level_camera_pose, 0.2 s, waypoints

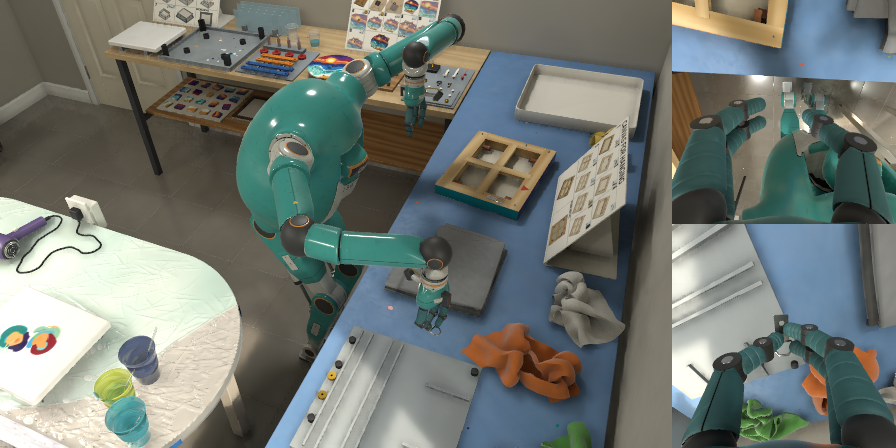R 153 1113 869, 0 100 0, 71 0 70, 2, tips 0 -9 145, 12 8 146, -12 13 146. L 173 975 1510, 1 100 0, -43 1 -90, 40, tips 0 29 146, 12 -28 147, -12 -28 147. Base. Camera 2027, -4 67 74, 100 7 0
R538778467500600500571500570002t500500500i500500500m500500500 L543744628501600500457501410040t500500500i500500500m500500500 B500500500

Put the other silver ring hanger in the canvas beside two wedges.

R545774476499600500582500558000t500509496i500494497m500494498
